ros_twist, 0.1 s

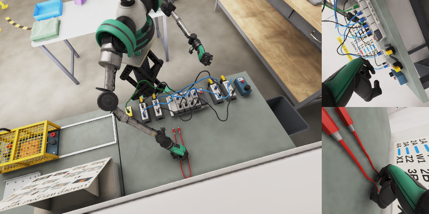R 475 -572 0, 23 -53 -82, 91 40 0, 4, tips 17 33 106, 18 61 108, 6 43 75, -10 40 66, -22 39 60. L 498 125 129, 97 -4 -24, 4 100 0, 10, tips 18 -29 107, 17 -65 108, 6 -44 74, -10 -40 66, -21 -39 59. Base. Camera 501 -715 992, -24 40 -89, 93 35 -9

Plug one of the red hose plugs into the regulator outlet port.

right_twist: {linear: {x: 0.000, y: 0.000, z: 0.000}, angular: {x: 0.00, y: 0.00, z: 0.00}}
right_gripper: {position: 0.002}
right_thumb: {thumb_x: -0.004, thumb_y: 0.038, thumb_z: -0.005}
right_index: {index_x: 0.007, index_y: -0.045, index_z: 0.006}
right_middle: {middle_x: 0.000, middle_y: 0.000, middle_z: 0.000}
right_ring: {ring_x: 0.000, ring_y: 0.000, ring_z: 0.000}
right_little: {little_x: 0.000, little_y: 0.000, little_z: 0.000}
left_twist: {linear: {x: 0.000, y: 0.000, z: 0.000}, angular: {x: 0.00, y: 0.00, z: 0.00}}
left_gripper: {position: 0.009}
left_thumb: {thumb_x: 0.000, thumb_y: 0.000, thumb_z: 0.000}
left_index: {index_x: 0.000, index_y: 0.000, index_z: 0.000}
left_middle: {middle_x: 0.000, middle_y: 0.000, middle_z: 0.000}
left_ring: {ring_x: 0.000, ring_y: 0.000, ring_z: 0.000}
left_little: {little_x: 0.000, little_y: 0.000, little_z: 0.000}
cmd_vel: {linear: {x: 0.000, y: 0.000}, angular: {z: 0.00}}
